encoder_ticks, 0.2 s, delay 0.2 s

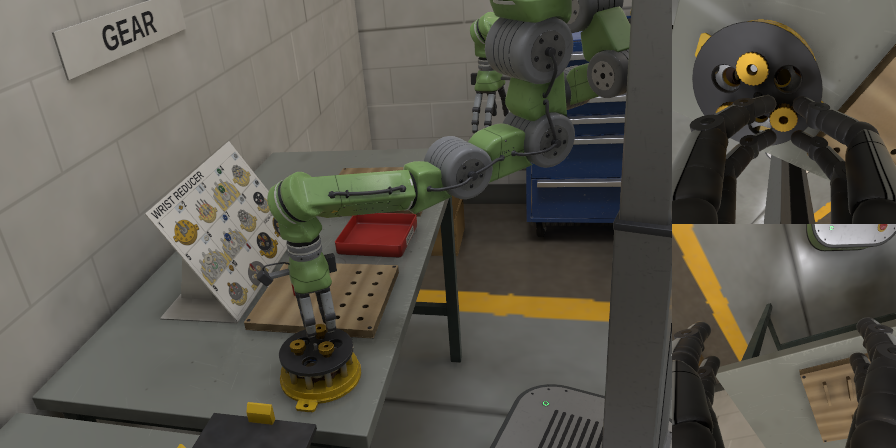R joints 31 -37 91 64 107 163 -14, 377 -372 144, 0 0 -100, 0 100 0, 126, tips 18 -74 147, 18 74 147, -18 74 147, -18 -74 147. L joints 54 -6 78 29 135 126 -143, 351 571 76, 0 0 -100, 72 -69 0, 14, tips 18 15 147, 18 -15 147, -18 -15 147, -18 15 147. Torso joints 772. Base. Camera -292 1336 761, 54 -72 -44, -83 -54 -14
2397,1627,3087,2771,3260,3904,1888,126,18,-74,147,18,74,147,-18,74,147,-18,-74,147,2665,1979,2937,2381,3589,3486,424,14,18,15,147,18,-15,147,-18,-15,147,-18,15,147,772,0,0,2048

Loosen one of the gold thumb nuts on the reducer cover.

2397,1627,3087,2771,3260,3904,1887,126,18,-74,147,18,74,147,-18,74,147,-18,-74,147,2665,1975,2954,2344,3609,3450,181,15,18,15,147,18,-16,147,-18,-15,147,-18,16,146,772,0,0,2048
